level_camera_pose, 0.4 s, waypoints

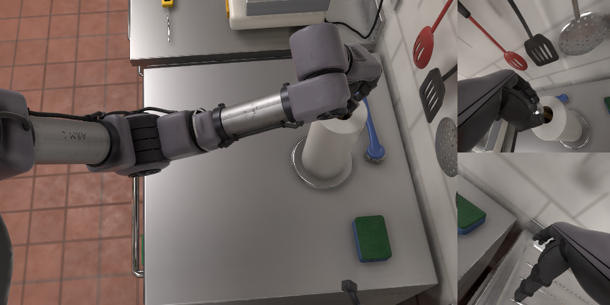R 299 999 92, 0 100 0, 100 0 8, 96, tips 15 -12 123, 26 105 124, 5 106 125, -16 106 122, -40 102 103. L 220 774 479, -1 100 0, -84 -1 -54, 25, tips 16 -24 124, 22 -63 126, 5 -64 125, -12 -43 56, -28 -40 51. Camera 1983, -1 90 43, 100 1 0
R575750273500600500600500508096t500500500i500500500m500500500r500500500l500500500 L555693370499600500416499446025t500500500i500500500m500500500r500500500l500500500

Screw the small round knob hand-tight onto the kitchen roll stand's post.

L555694369500600500403500523010t500487497i499507498m500504498
